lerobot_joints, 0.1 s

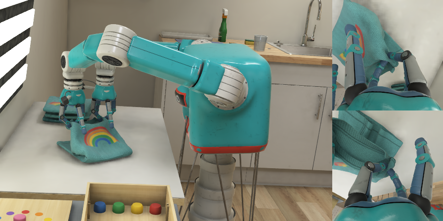R joints 89 31 -70 101 88 -93 -117, 413 -37 832, 0 -1 -100, -91 -42 0, 0, tips 0 -8 120, 75 0 122, 0 5 119, -83 0 119. L joints 112 29 -104 78 -64 68 100, 509 46 830, 0 1 -100, 80 60 1, 1, tips 0 8 120, 81 0 120, 0 -7 119, -75 0 122. Torso joints 313. Base. Camera 296 1572 1343, -6 -96 -28, -100 4 8
{"right_j1.pos": 88.8, "right_j2.pos": 30.9, "right_j3.pos": -70.1, "right_j4.pos": 101.1, "right_j5.pos": 88.1, "right_j6.pos": -92.7, "right_j7.pos": -117.2, "right_grip.pos": 0, "right_thumb_x.pos": 0.0, "right_thumb_y.pos": -7.8, "right_thumb_z.pos": 120.5, "right_index_x.pos": 74.8, "right_index_y.pos": 0.0, "right_index_z.pos": 122.3, "right_middle_x.pos": 0.0, "right_middle_y.pos": 5.1, "right_middle_z.pos": 118.7, "right_ring_x.pos": -83.4, "right_ring_y.pos": 0.0, "right_ring_z.pos": 118.5, "left_j1.pos": 111.6, "left_j2.pos": 28.6, "left_j3.pos": -104.1, "left_j4.pos": 77.9, "left_j5.pos": -64.2, "left_j6.pos": 68.2, "left_j7.pos": 100.1, "left_grip.pos": 1, "left_thumb_x.pos": 0.0, "left_thumb_y.pos": 8.3, "left_thumb_z.pos": 120.1, "left_index_x.pos": 81.4, "left_index_y.pos": 0.0, "left_index_z.pos": 119.8, "left_middle_x.pos": 0.0, "left_middle_y.pos": -6.5, "left_middle_z.pos": 118.7, "left_ring_x.pos": -74.9, "left_ring_y.pos": 0.0, "left_ring_z.pos": 121.7, "t1.pos": 313.3, "forward.pos": 0.0, "left.pos": 0.0, "turn_left.pos": 0.0}

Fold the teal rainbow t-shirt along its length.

{"right_j1.pos": 86.9, "right_j2.pos": 32.2, "right_j3.pos": -71.0, "right_j4.pos": 100.9, "right_j5.pos": 86.5, "right_j6.pos": -91.5, "right_j7.pos": -119.2, "right_grip.pos": 0, "right_thumb_x.pos": 0.0, "right_thumb_y.pos": 15.1, "right_thumb_z.pos": 102.3, "right_index_x.pos": 74.7, "right_index_y.pos": 0.0, "right_index_z.pos": 122.3, "right_middle_x.pos": 0.0, "right_middle_y.pos": -23.7, "right_middle_z.pos": 91.7, "right_ring_x.pos": -83.3, "right_ring_y.pos": 0.0, "right_ring_z.pos": 118.6, "left_j1.pos": 110.0, "left_j2.pos": 25.5, "left_j3.pos": -104.3, "left_j4.pos": 73.7, "left_j5.pos": -64.6, "left_j6.pos": 67.9, "left_j7.pos": 99.1, "left_grip.pos": 0, "left_thumb_x.pos": 0.0, "left_thumb_y.pos": -13.5, "left_thumb_z.pos": 102.8, "left_index_x.pos": 85.5, "left_index_y.pos": 0.0, "left_index_z.pos": 117.0, "left_middle_x.pos": 0.0, "left_middle_y.pos": 22.4, "left_middle_z.pos": 92.6, "left_ring_x.pos": -75.4, "left_ring_y.pos": 0.0, "left_ring_z.pos": 121.9, "t1.pos": 313.3, "forward.pos": 0.0, "left.pos": 0.0, "turn_left.pos": 0.0}
